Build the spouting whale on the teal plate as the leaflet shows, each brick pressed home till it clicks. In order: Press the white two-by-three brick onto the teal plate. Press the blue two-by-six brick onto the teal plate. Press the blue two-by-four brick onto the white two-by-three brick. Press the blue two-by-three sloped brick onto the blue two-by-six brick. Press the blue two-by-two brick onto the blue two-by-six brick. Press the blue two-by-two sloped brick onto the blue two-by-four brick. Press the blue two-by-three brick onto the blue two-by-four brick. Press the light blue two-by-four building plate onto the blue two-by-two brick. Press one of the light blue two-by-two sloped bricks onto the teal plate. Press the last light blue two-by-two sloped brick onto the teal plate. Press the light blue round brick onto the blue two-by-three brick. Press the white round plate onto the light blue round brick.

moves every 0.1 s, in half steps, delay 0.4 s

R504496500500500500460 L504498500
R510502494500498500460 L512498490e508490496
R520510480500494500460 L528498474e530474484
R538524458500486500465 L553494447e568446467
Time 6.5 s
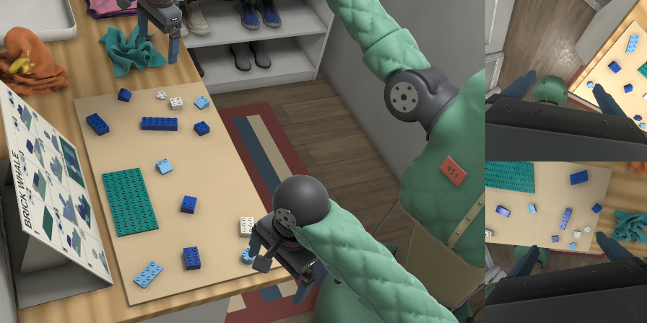C547 R481717535500600500435500576110e566674628 L549727390500600500435500576110e650711326

R557538433500478500500 L579494421e608420455
R569548419500474502500 L595492403e620450451
R573550417500474500500 L599494401e612492455
R569554417500474500500 L595500403
R567558419498472500500 L595498401
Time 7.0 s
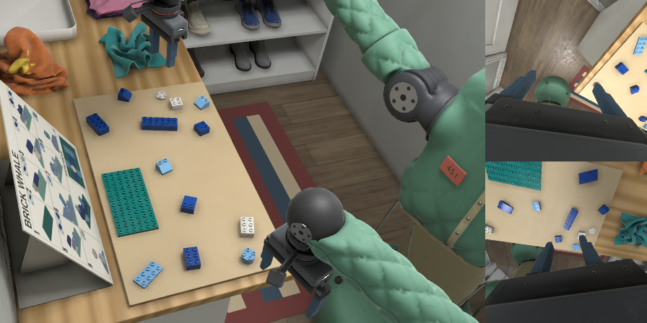C547 R488723526500600500428500569050e564676627 L559727380500600500435501576110e667699319

R571558417498472498500 L581500417
R571554417498472498500 L557498445
R569556415498472500500 L532498472
R567556417498472500500 L512498492
R567556417500472500500
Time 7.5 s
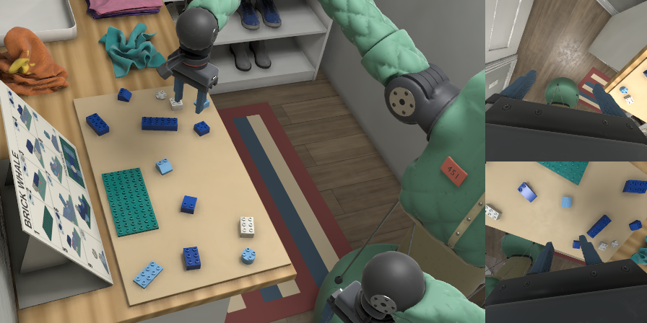C547 R506738503500600501413499549050e557673619 L583727354500600500435500576110e698701308

R569554419498474500500 L502496500
R573554419498474500500
R573556417498472500500
R571558417498472500500
R565556417498474498500
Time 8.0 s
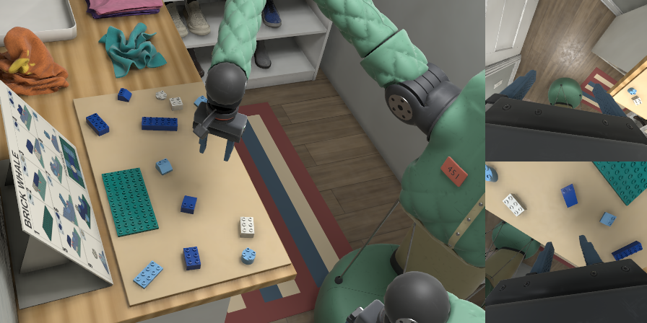C547 R524754481499600501403499525050e548661600 L587727350501600500435500576110e702702307

R553544431498478498500
R540530450498484500500
R522514474498492500500
R510502490
hold
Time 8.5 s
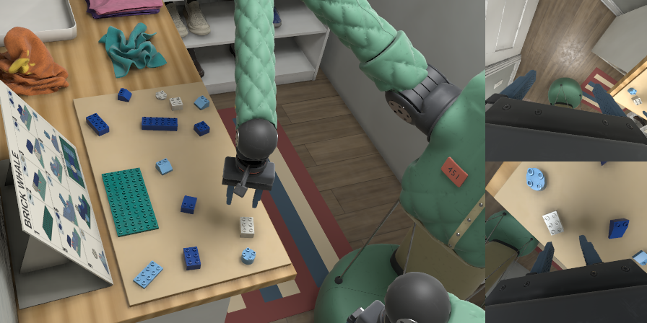C547 R542769459500600501400500501050e538653571 L587727350501600500435500576110e702702307

hold
hold
hold
hold
R502494502 L504496500
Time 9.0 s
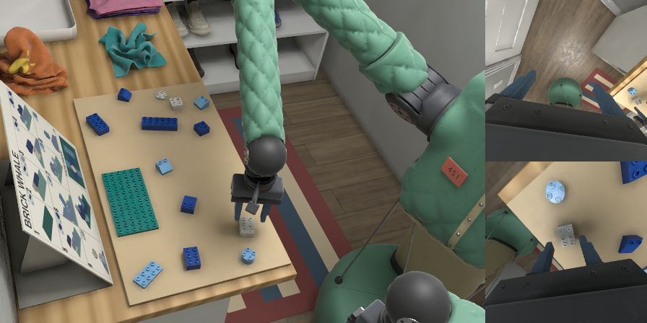C547 R544771456500600500400500497050e537652565 L587727350500600500435500576110e702701307

hold
hold
hold
R500514496500496502500
R500530492500494502500
R500532494
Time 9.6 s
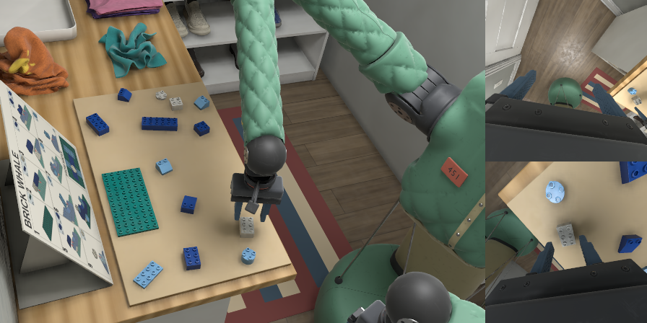C547 R544771456500600500400500497050e537652566 L587727350500600500435500576110e702701307

R502528500
R504518502
R504504500
hold
R502498500500500500460
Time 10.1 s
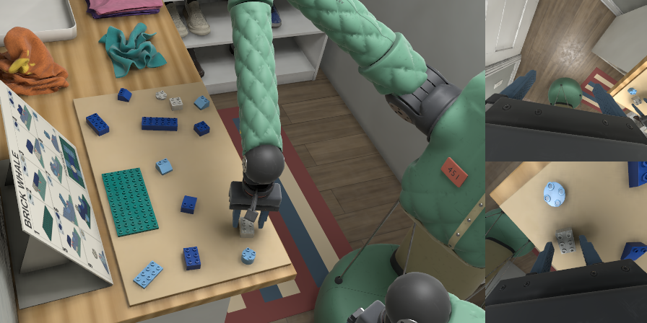C547 R544778455499600500400499495050e534654561 L587727350501600500435500576110e702701307

R502498500500500500460
R502498500500500500460
R502496500500500500460
R502496500500500500490
R502496500500500500490
R502494502500500500490
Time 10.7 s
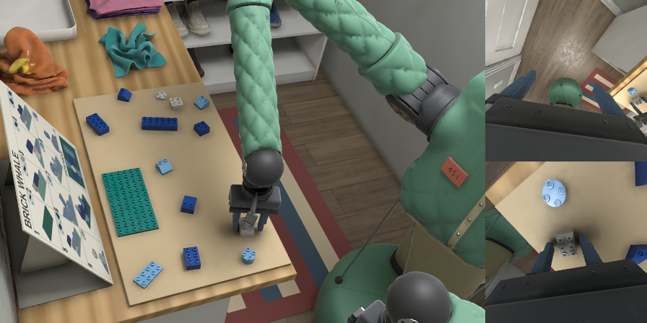C547 R544779455499600500400499495033e534654560 L587727350501600500435500576110e702701307

R502472502
R502452502
R502460502
R502484502
hold
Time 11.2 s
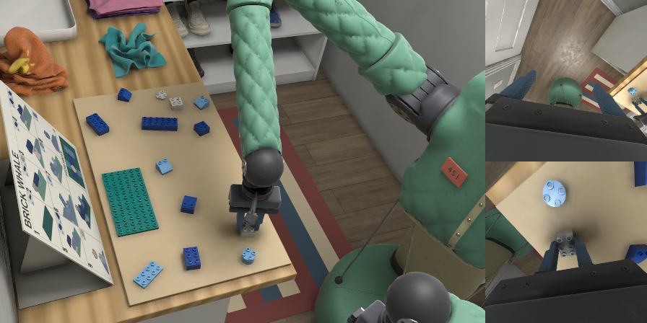C547 R544777455500600500400500495030e535653562 L587727350501600500435500576110e702701307

hold
hold
hold
hold
hold
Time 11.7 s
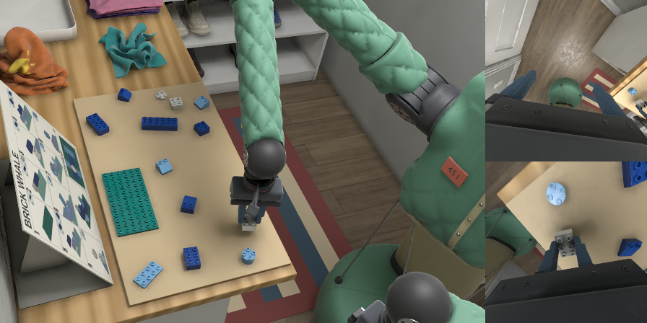C547 R544772455500600500400500495030e536652564 L587727350501600500435500576110e702702307

R482486500500498500500
R456476500500494500500
R420480503500490500500
R394494503500486500500
R380498503500484502500
R372498501500484502500
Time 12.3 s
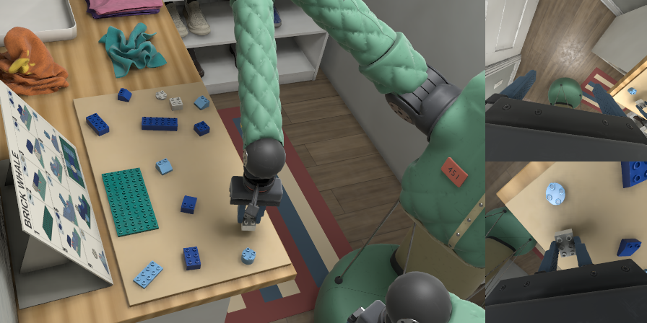C547 R541771455500600500400500493030e536653566 L587727350500600500435500576110e702701307

R372498501500484502500
R370498503500482502500
R374504503500482502500
R382512501500484502500
R412518501500490502500
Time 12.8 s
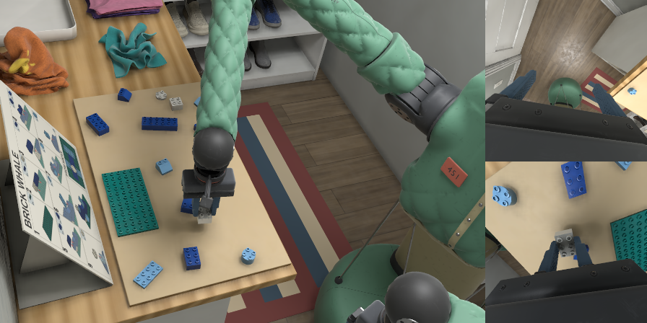C547 R510770456501600500402501480030e532662569 L587727350501600500435500576110e702701307

R442520501500494502500
R472510500
R494500498500498502500
hold
R504496500
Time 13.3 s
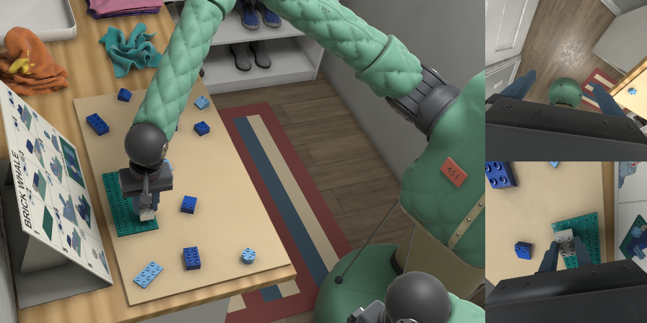C547 R480774457501600500406501467030e527669564 L587727350501600500435500576110e702701307

hold
hold
R504502494
R504508490
R502508494
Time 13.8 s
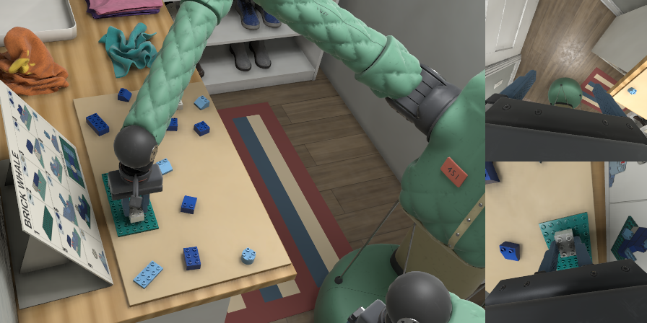C547 R478775457500600500406500466030e527669563 L587727350501600500435500576110e702701307

R500502500
R500500500
R500500496
R506498496
R510498500
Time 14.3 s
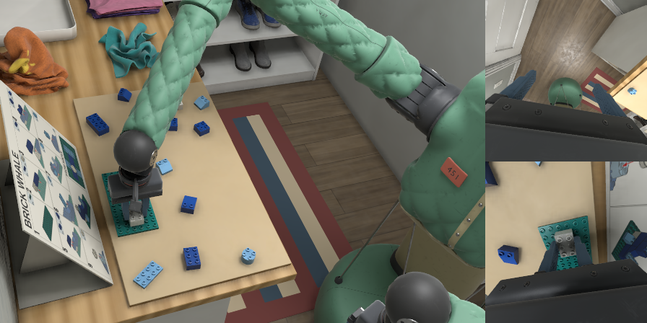C547 R478777455500600501406500466030e526670562 L587727350501600500435500576110e702701307

R506498506
R500500510
R498510506
R500520500
R502520500
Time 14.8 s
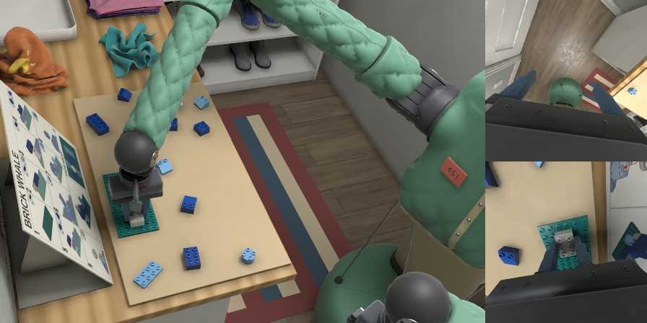C547 R478777455500600500406500466030e526670562 L587727350501600500435500576110e702701307

R502516500
hold
hold
R502506500
R502498500500500500514
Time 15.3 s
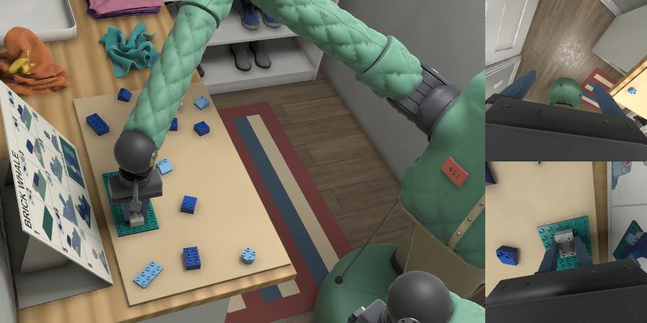C547 R478778456500600500406500466030e526670561 L588727350500600500435500576110e702702307

R502496500
hold
hold
R504490504500500502506
R504470512500496502500
R504452526500488500500
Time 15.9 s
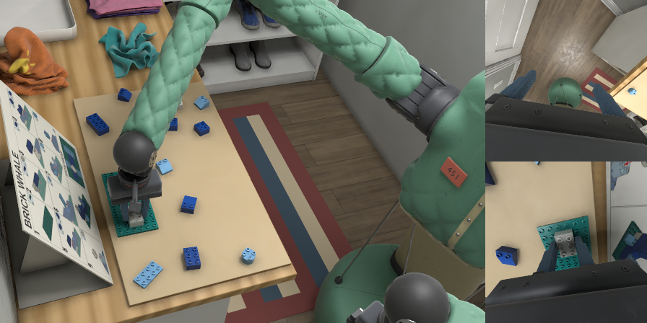C547 R478778455500600500406500466044e526670561 L587727350501600500435500576110e702702307

R505460558500474500500
R507480588500460500500
R509492608500450500500
R509496614500448500500
R509496614500448500500
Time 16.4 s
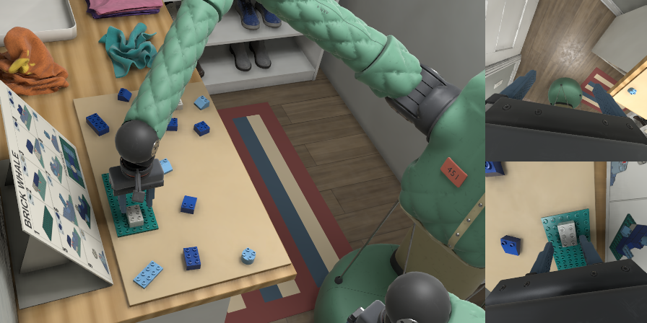C547 R478771462499600500410499456050e529670570 L587727350500600500435500576110e702701307

R509494614502446500500
R509498616502446500500
R509500616502448500500
R509500608502450500500
R509500602502452500500
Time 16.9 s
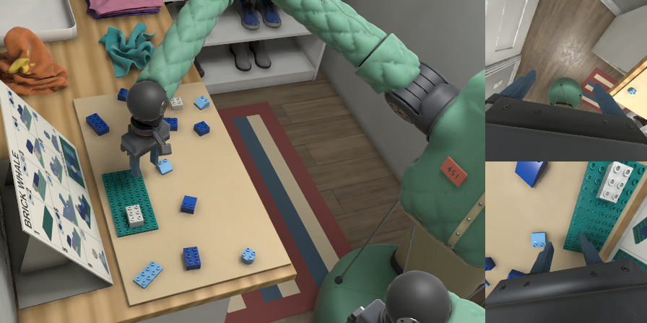C547 R480770492499600499441499419050e538686602 L587727350500600500435500576110e702702306

R509498594502456500500
R509498592502456500500e540630546
R509498586502460500500
R509502572502470500500
R506500546502480500500
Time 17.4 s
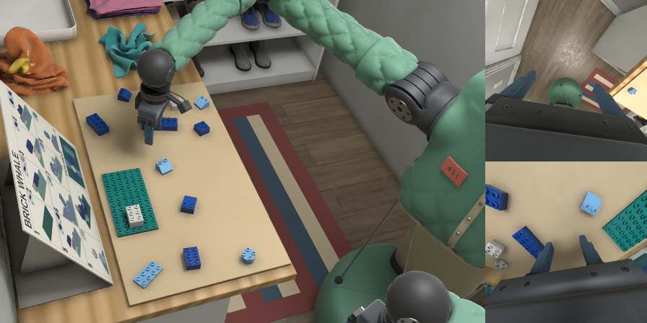C547 R482771521499600499484499401050e552722627 L587727350500600500435500576110e702702306

R504498522502490500500
hold
hold
hold
R504496500
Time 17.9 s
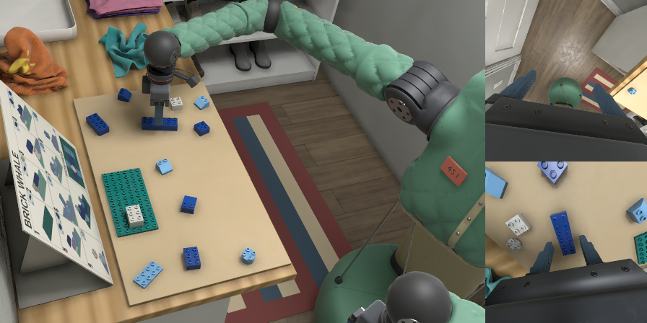C547 R484772536500600499509499400050e560744633 L587727350500600500435500576110e702702306

hold
R504496498
R504494498
hold
R504496500
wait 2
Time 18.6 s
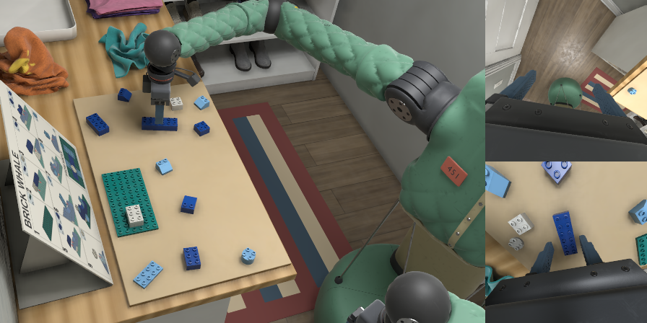C547 R484772536500600499509499400050e560744633 L587727350501600500435500576110e702702306

R504508500
R508522500
R508528500
R504526500500498500500
R502516500
R502506498
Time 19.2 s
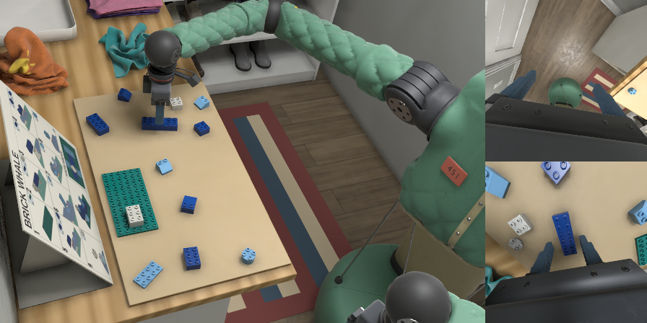C547 R484773536500600499509499400050e561745633 L587727350501600500435500576110e702702306

hold
hold
R502498500500500500460
R502498502500500500460
R504496502500500500460
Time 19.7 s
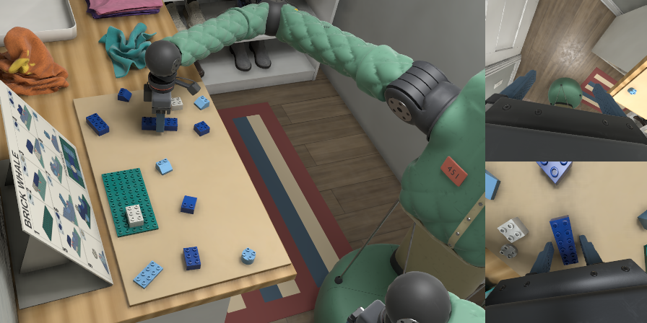C547 R485779536500600499510499400050e562746633 L587727350501600500435500576110e702702306

R504496500500500500464
hold
R502476500
R504450502
R504452502
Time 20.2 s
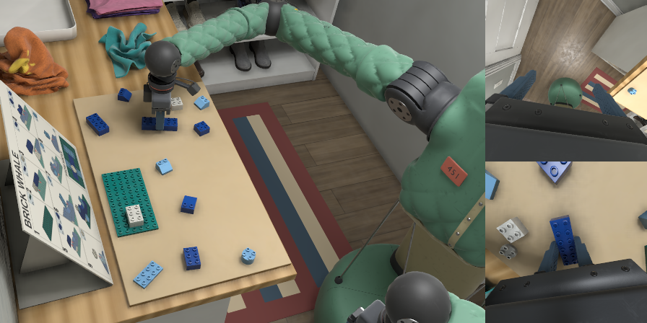C547 R485779536500600499509499400031e562746633 L587727350501600500435500576110e702702306

hold
R502494500
hold
hold
hold
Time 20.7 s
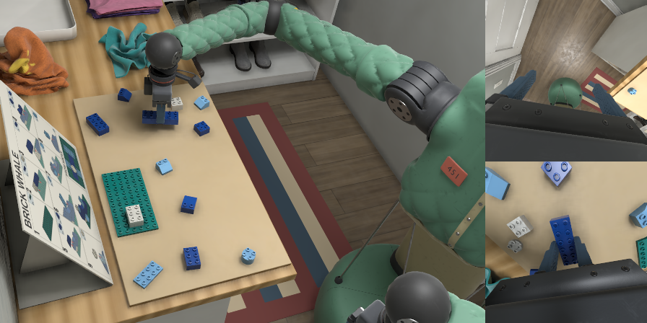C547 R485772536500600499509499400030e561745633 L587727350501600500435500576110e702702306

R500484482500512500500
R494476460500526500500
R489480436500538502500
R487490420500548502500
R485494410500552500500
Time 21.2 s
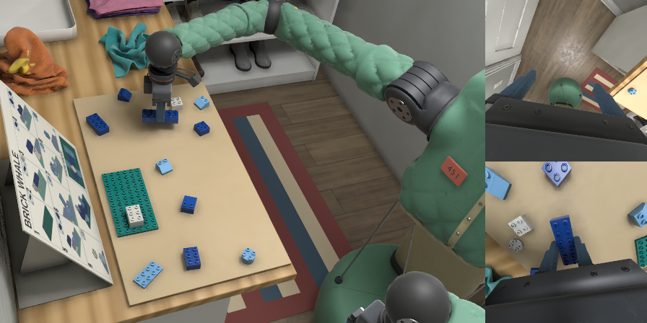C547 R484771534501600499506499400030e559743632 L587727350501600500435500576110e702702306

R485496408498554500500
R487496406498558502500
R483494400498564502500e445372393
R477492392500570500500e443384375
R475502382500572500500e441404361
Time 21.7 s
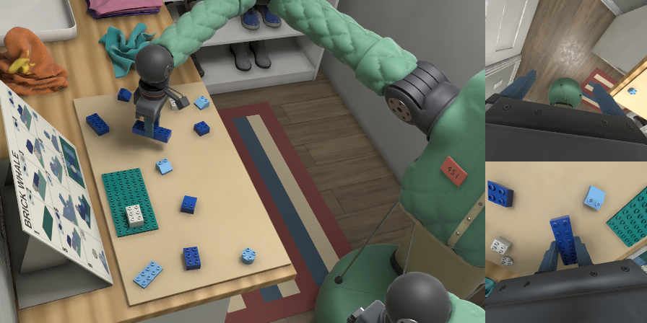C547 R480769513500600500463500407030e547706620 L587727350501600500435500576110e702702306

R477516380498570502500e445430359
R483524398498560502500e457442368
R489522426498542502500e469460394
R496512460498522502500e481482436
R500502486498508500500
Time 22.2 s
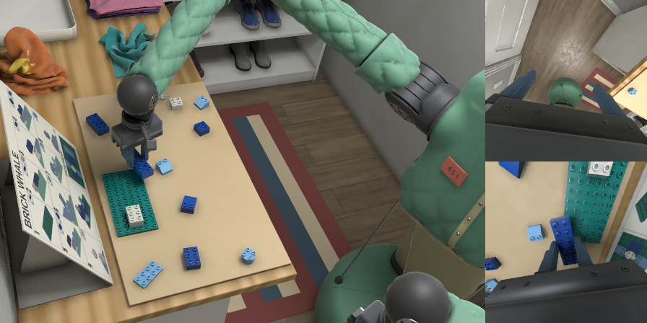C547 R473771484500600501415500447030e533679590 L587727350501600500435500576110e702701306

L504496502
R502496500
hold
R502500494
R502504490
